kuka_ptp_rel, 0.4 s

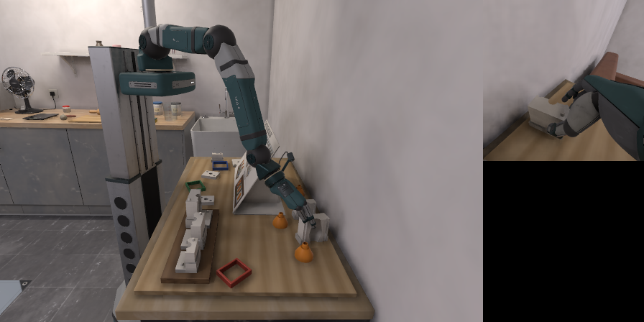R joints 27 85 74 -27 47, 673 -268 99, 48 25 -84, 47 -88 0, 36, tips 15 12 124, 15 82 126, 6 44 74. Torso joints 960. Base. Camera 626 -952 528, -21 91 -36, 97 24 2

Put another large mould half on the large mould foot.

GRIP(27.0)
SET_thumb({thumb_x 0.4, thumb_y 9.9, thumb_z 0.1})
SET_index({index_x 0.5, index_y -11.9, index_z 0.1})
SET_middle({middle_x 0.0, middle_y 0.0, middle_z -1.4})
